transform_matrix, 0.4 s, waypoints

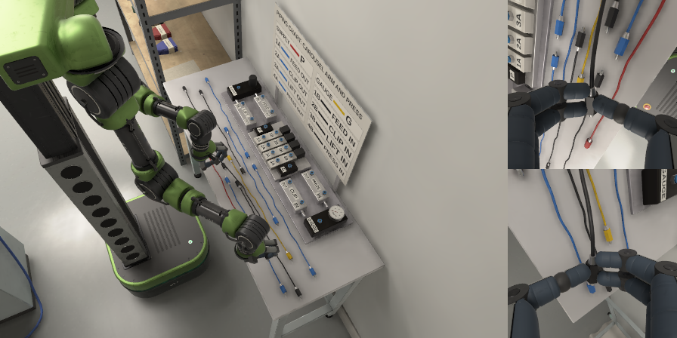R 348 -559 887, 50 -7 -86, 84 -19 50, 5, tips 0 -10 128, 12 12 131, -12 11 131. L 349 -148 888, 45 5 -89, -86 -21 -46, 3, tips 0 9 127, 12 -11 130, -12 -11 131. Base. Camera 108 -947 2105, 24 49 -84, 90 -43 0
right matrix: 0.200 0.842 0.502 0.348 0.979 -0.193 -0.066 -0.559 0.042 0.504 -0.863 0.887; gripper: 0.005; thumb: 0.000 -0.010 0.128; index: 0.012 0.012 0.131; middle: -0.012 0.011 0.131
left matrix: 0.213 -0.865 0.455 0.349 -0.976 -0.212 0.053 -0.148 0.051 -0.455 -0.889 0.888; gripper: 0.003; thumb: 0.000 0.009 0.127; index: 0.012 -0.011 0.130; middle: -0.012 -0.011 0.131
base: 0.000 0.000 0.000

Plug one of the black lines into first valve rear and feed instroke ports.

right matrix: 0.171 0.710 0.684 0.407 0.944 -0.318 0.094 -0.449 0.284 0.629 -0.724 0.912; gripper: 0.000; thumb: 0.000 0.000 0.123; index: 0.012 0.001 0.124; middle: -0.012 0.000 0.124
left matrix: 0.303 -0.709 0.637 0.413 -0.911 -0.412 -0.025 -0.089 0.280 -0.572 -0.771 0.916; gripper: 0.000; thumb: 0.000 -0.006 0.117; index: 0.012 0.003 0.122; middle: -0.012 0.004 0.122
